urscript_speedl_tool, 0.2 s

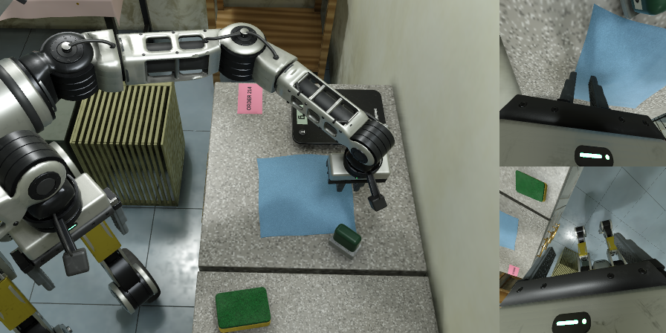R -231 627 287, 0 100 0, -73 0 -69, 110. L 203 870 549, 0 98 21, -100 0 -3, 24. Camera 1707, 0 82 57, 100 0 0

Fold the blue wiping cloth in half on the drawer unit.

speedl(in_tool([0.000, 0.000, 0.000, 0.00, 0.00, 0.00]), a=5) # right
rq_move(0) # right
speedl(in_tool([0.005, -0.008, 0.026, 0.00, 0.00, 0.00]), a=5) # left
rq_move(200) # left
